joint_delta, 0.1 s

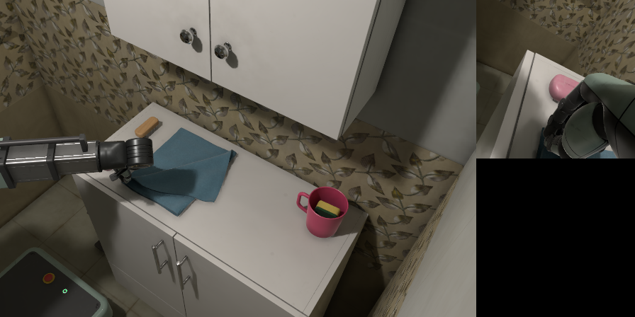R joints 46 87 86 81 32 -105 -117, 458 -299 37, 0 0 -100, 27 96 0, 0, tips 17 43 122, 23 52 124, 6 54 125, -10 43 56. Torso joints 649. Camera -49 -1029 1098, 55 35 -76, 56 -83 2

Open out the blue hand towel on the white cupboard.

R496488498498499513496501t499504498i500500500m499497498r500500501
